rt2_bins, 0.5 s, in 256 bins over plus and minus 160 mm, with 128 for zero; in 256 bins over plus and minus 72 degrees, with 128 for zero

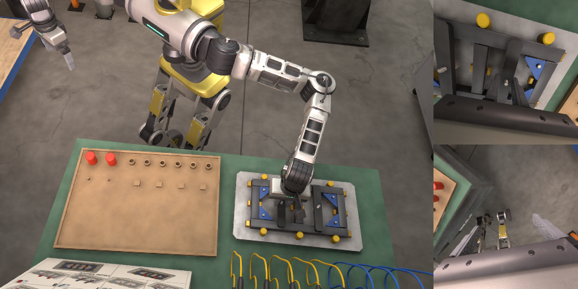R 343 -213 226, 0 0 -100, 0 -100 0, 110. L 180 603 57, 0 0 -100, 59 -80 0, 24. Base. Camera 639 666 1032, -42 -31 -85, -66 75 6

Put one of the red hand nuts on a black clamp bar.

0 128 128 128 128 128 128 0 128 127 138 128 128 128 165 128 128 128
